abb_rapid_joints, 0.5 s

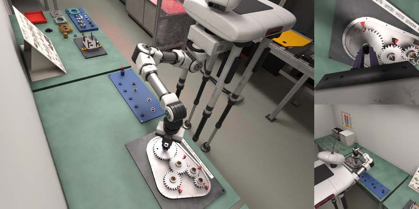R joints 8 109 -92 94 -71 87 46, 644 345 70, 0 1 -100, -64 77 1, 16. Torso joints 574. Base. Camera 1021 680 832, -45 -53 -72, -84 53 13
MoveAbsJ [7.9,108.7,-91.8,94.2,-71.2,86.6,45.7], vmax, fine, tool0;
g_MoveTo 16.2;
Set_torso [574.4];
Set_base [0.0,0.0,0.0];

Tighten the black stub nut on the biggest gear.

MoveAbsJ [8.0,110.2,-93.1,94.6,-70.3,85.2,114.5], vmax, fine, tool0;
g_MoveTo 0.2;
Set_base [0.1,0.0,0.0];
